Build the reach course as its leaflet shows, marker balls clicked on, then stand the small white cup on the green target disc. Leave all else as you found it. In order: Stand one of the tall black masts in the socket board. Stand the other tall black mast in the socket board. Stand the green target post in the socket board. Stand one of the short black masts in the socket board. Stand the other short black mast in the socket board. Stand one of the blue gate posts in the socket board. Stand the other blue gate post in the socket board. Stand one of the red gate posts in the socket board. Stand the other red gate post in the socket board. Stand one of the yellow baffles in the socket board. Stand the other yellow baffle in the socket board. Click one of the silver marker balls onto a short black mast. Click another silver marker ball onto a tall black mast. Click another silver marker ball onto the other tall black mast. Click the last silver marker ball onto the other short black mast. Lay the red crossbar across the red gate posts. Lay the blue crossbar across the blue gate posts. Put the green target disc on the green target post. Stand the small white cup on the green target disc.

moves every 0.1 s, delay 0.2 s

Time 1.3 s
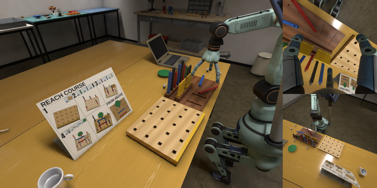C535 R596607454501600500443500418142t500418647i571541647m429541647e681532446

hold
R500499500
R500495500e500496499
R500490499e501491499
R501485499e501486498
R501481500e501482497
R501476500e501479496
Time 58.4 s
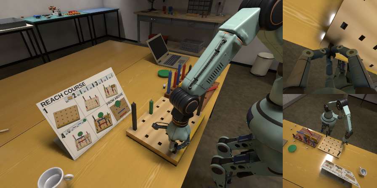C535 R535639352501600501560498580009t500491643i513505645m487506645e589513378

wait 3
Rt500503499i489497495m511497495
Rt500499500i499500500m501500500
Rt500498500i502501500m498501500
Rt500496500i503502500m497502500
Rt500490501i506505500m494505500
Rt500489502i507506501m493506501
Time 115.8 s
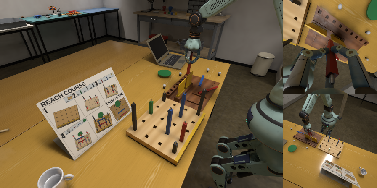C535 R575597475500600501559499581009t500490643i513504645m486505645e629484423

R494492448500500500500
R494494447
R495497447i481495489m519494490
R495499446
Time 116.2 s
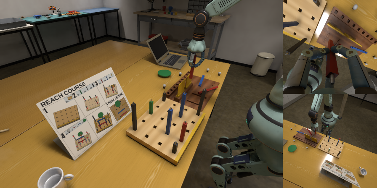C535 R574593455500600501559499581009t500490643i513504645m486505645e633480415

R494501446
R494506447t500507496
R494510448
R494517450
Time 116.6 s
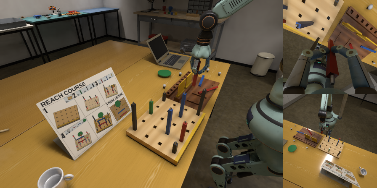C535 R572593431501600502559498581009t500491643i512505645m486505645e638478408

R494524453
R495532459m520494489
R496540467
R497545477499500500500
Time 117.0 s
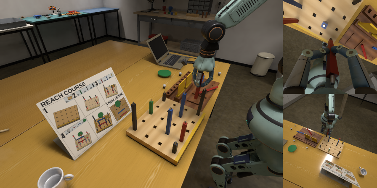C535 R570600409501600502559498581009t500491643i512505645m486505645e634478405

R498546486i480495488
R499539493
R499528497t500506497i480495489
R500514499
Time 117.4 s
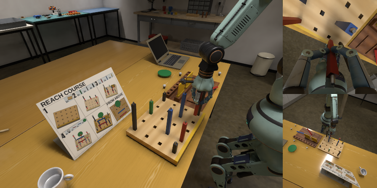C535 R569620398502600502559498581009t500491643i512505645m486506645e616487403

hold
hold
hold
hold
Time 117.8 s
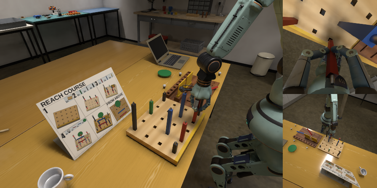C535 R569625398501600501559498581009t500491643i512505645m486506645e613488403

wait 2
R499501500
R498503500500501501500
R498505499500502501500m520495489
R500506499
R500505500i480496489
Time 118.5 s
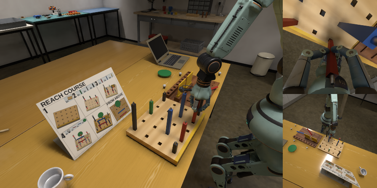C535 R568626398500600501560499580009t500491643i512505645m486506645e613489403

R500505501
R500505500
R500506500
R500506500
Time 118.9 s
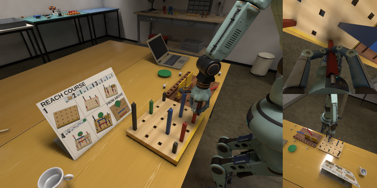C535 R568629398500600501560499580009t500491643i512505645m486506645e610490403

R500505500m521495489
R500505500
R500505500i479496488
R500505500
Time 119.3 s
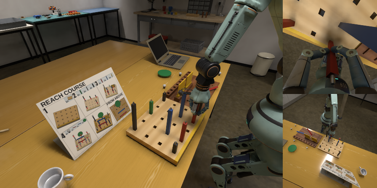C535 R568631398500600501560499580009t500491643i512505645m486506645e609491403

R500505500
R500506500
R500506500
R500505500t500505497
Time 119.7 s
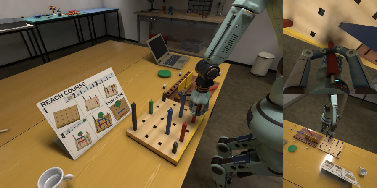C535 R568634398500600501560499580009t500491643i512505645m486506645e606493403

R500505500
R500504500
R500500500i480496489m520495489
hold
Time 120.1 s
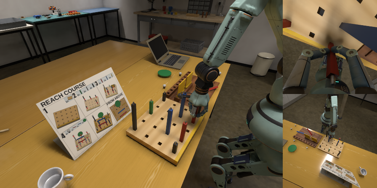C535 R568636398500600501560499580009t500491643i512505645m486506645e605494403

Ri479495488m521495488
Rt500505498m521495489
hold
Ri479496489
Rt500504498i484495492m516494492
Rt500501499i493499497m507498497
Rt500499500i501500500m499500500
Rt500497500i502502500m498502500
Rt500495500i504502500m496503500
Rt500490502i506505501m494505501
Rt500490503i506505501m494505501
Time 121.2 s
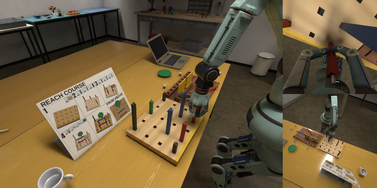C535 R568635398500600501560499580014t500489643i515506645m484507645e605494403

Rt500492502m497503501
R500499500t500495501
R500491500
R500480500i500501500
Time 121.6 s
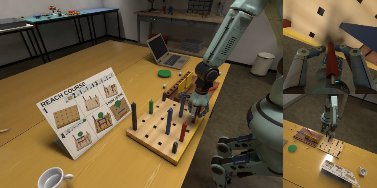C535 R568636398500600501560499580030t500478646i520511646m479511646e605494403

R501466500
R501456500
R500450502500499500500
R500449506500496500500
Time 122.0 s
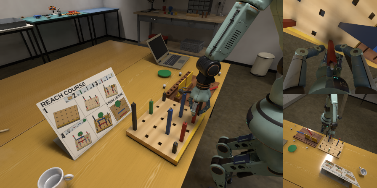C535 R568627398500600501560499580032t500476646i521512646m479512646e612489403

R500458515500490499500
R499470523500485499500
R498482527500483499500
R498491528500482499500
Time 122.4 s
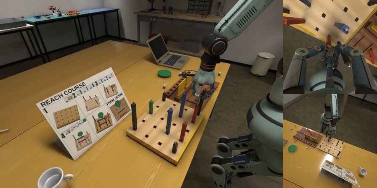C535 R568606401499600501554499584032t500476646i521512646m479512646e629480404

R499497528500482499500
R499499528500482500500
R499501528501482500500
R499503528501482500500
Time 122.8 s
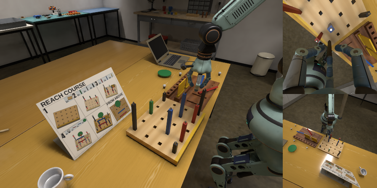C535 R568601413500600500529500596032t500476646i521512646m479512646e632479407

R499504528501481500500
R499505528501481500500
R499506527501482500500
R499507528500482500500
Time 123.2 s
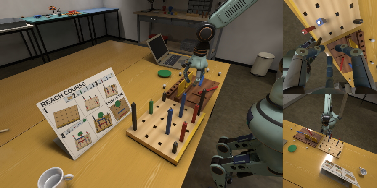C535 R567602425500600500501500600032t500476646i521512646m479512646e630480410

R499507528500482499500
R499508528501482499500
R499508527501482500500
R499508527501482501500
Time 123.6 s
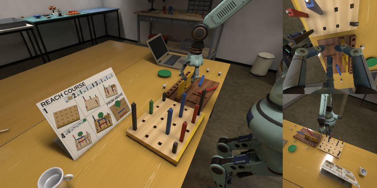C535 R566605438500600500474501596032t500476646i521512646m479512646e626483414

R500509527500482500500
R499510528500482500500
R499511527501482500500
R499512528501482500500
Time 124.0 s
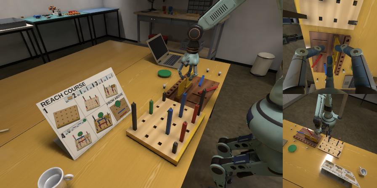C535 R566609451500600499445501584032t500476646i521512646m479512646e621487421

R499515527501482500500
R499518525500483500500
R499520517500489500500
R500521508501495500500
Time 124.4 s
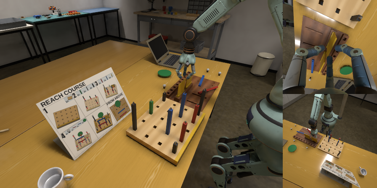C535 R565615463500600500424500565032t500476646i521512646m479512646e616493429

R500514503501498500500
hold
hold
hold
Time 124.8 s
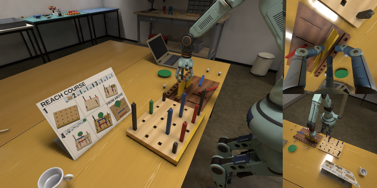C535 R565622467500600500419500559032t500476646i521512646m479512646e614496431

hold
R500508500t500504500i497498500m504498500
R500516501
R500521501
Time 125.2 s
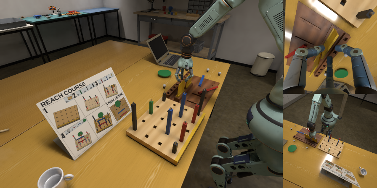C535 R565622467500600500419500559032t500476646i521512646m479512646e614496431

R500523500500501500500t500503499i495497498m505497498
R500521500t500499500i500501500m501500500
R500517500t500503499i495497498m505497498
R500509500t500507498i491495496m509495496
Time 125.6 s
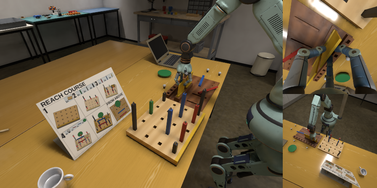C535 R565632467501600500420501560022t500480646i516509645m484509646e610501434

Rt500509497i489494495m511494495
Rt500497501i504502502m495503502
Rt500494503m491505504
Ri504501504m492504504
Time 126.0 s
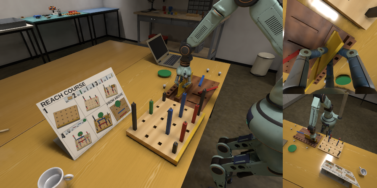C535 R565635467500600500420500560008t500485644i509506643m491506643e608503436

Rt500498501
Ri497498501
Ri496498500
Ri495498500
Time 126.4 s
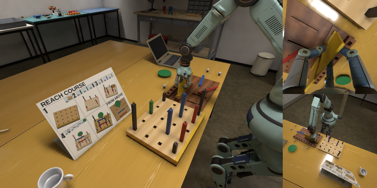C535 R565635467500600500420500560021t500480647i514508647m483510647e608503436

Ri495497500
Ri495497500
Ri495497500
Rt500501500i498499499m501499499
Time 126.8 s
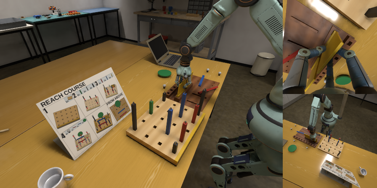C535 R565635467500600500420500560017t500480647i509505647m483510647e608503436

Rt500510496i489494493m512493494
Rt500505500i497498500m504497500
Rt500499500m502499501
Rt500497501i504501502m500500502
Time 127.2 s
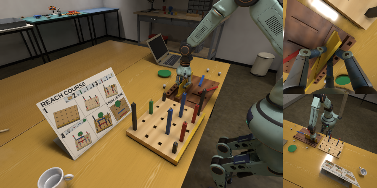C535 R565635467500600500420500560005t500484646i502503645m489506644e608503436

Rm503498501
Rm504498500
Rm505498500
Rm505497500
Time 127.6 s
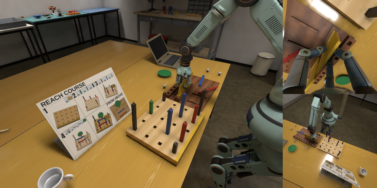C535 R565635467500600500420500560009t500481647i505503647m489506647e608503436

Rm505497500
Rt500505498i493496496m506497496
Rt500514494i482490488m516491488
Rt500502500i497499499m503499499
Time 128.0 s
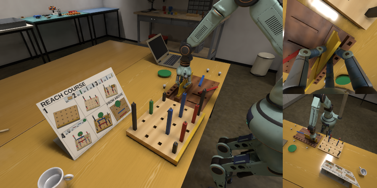C535 R565635467500600500420500560007t500481647i507503647m493504648e608503436

Rt500506498i489495494m511494494
Rt500514492i480489485m521489485
Rt500521488i473485477m528485477
R500498500
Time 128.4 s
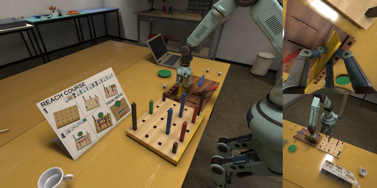C535 R565635467500600500420500560003t500484646i506502647m494502647e608503436

R500490500i473486478
R499479499500499500500
R495468494500497500500
R489460488500494500500
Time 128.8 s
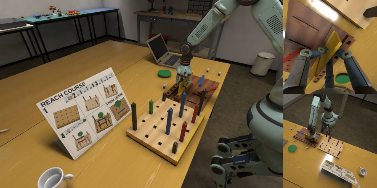C535 R565631467500600500420500559001t500485645i505501646m495502646e610501434

R480463480500489499500
R471469473500485499500
R467476470500483500500
R467480468500482500500
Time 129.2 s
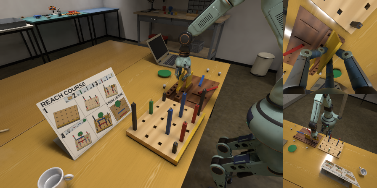C535 R556615458501600500411500546001t500485645i505501646m495502646e613494426

R467482468499482500500
R467483467499482500500
R469484467500482500500
R471484466500482500500
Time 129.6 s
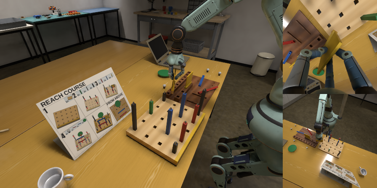C535 R544607446501600500403501523001t500485645i505501646m495502646e610494421

R473484464500482500500
R475484463500482500500
R477485463500482500500
R479485461499482500500
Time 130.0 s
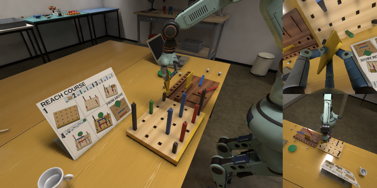C535 R531600430501600501400501495001t500485645i505501646m495502646e606495415

R481484460499482500500
R483484459500482500500
R486484458500483500500
R488485456500482500500
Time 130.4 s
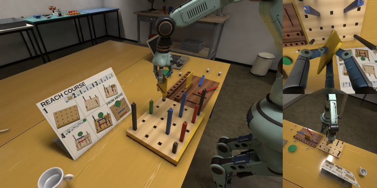C535 R522593413501600501405501468001t500485645i505501646m495502646e602497408

R489487456500482500500
R490490455500482500500
R491499455499482500500
R492511457499483499500
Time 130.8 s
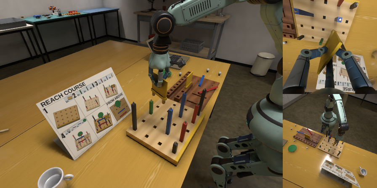C535 R517587393501600502418502443001t500485645i505501646m495502646e600498400

R492525462500485499500
R493537468500488500500
R495545478500491500500
R497549486499494501500
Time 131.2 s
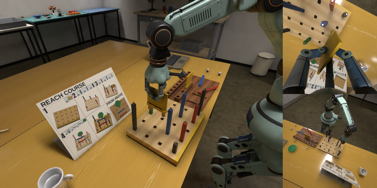C535 R514597374502600502436503423001t500485645i505501646m495502646e593505390

R498549492499497501500
R499545495
R500537498500499500500
R500527500
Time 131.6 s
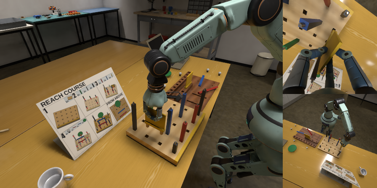C535 R513616369501600502440502420001t500485645i505501646m495502646e588512387

R500514500
R500504500
hold
hold
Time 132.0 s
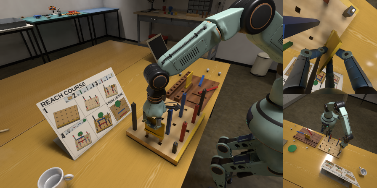C535 R513625369501600502441502419001t500485645i505501646m495502646e584518386

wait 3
R500501500499501501500
R499503499498503501500
R498504499498503501500
R499505499
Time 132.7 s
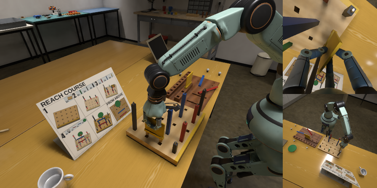C535 R513626369501600500439501421001t500485645i505501646m495502646e584518387

R500505500
R500505500
R500505500
R500505500
